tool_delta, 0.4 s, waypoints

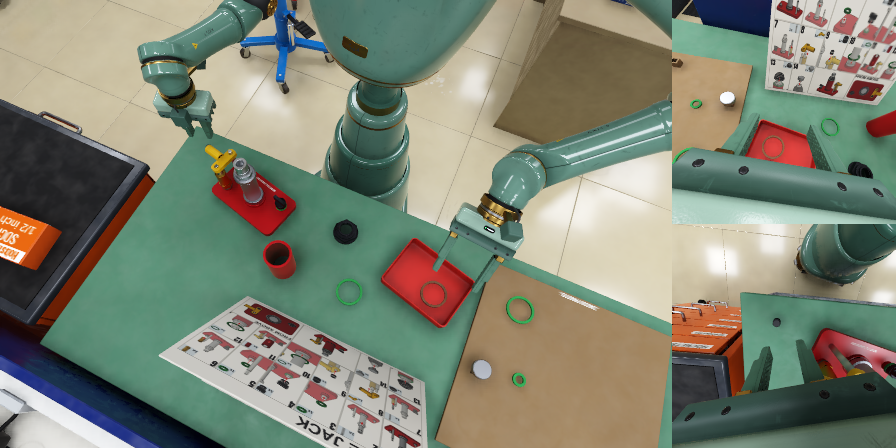R -314 748 529, -1 100 0, 99 1 -11, 34. L 227 674 169, -38 67 -64, -86 0 51, 67. Base. Camera 853, 1 93 37, 100 -1 0

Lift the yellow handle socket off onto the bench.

R484511462499500452500 L500500500500500500500
